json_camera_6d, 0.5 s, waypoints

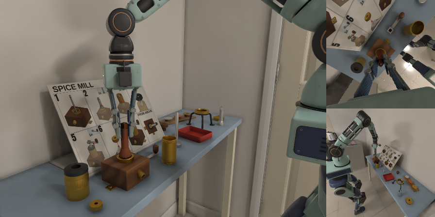R -109 59 632, 0 97 23, 95 -7 32, 20. Base. Camera 357, 1 -97 -23
{"arm": {"position": [-0.109, 0.059, 0.632], "rotation": [-0.326, -0.221, 0.919, 0.945, -0.074, 0.317], "gripper": 0.020}, "base": [0.000, 0.000, 0.000]}

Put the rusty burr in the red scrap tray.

{"arm": {"position": [-0.107, -0.053, 0.609], "rotation": [-0.318, -0.222, 0.922, 0.948, -0.070, 0.310], "gripper": 0.011}, "base": [0.000, 0.000, 0.000]}
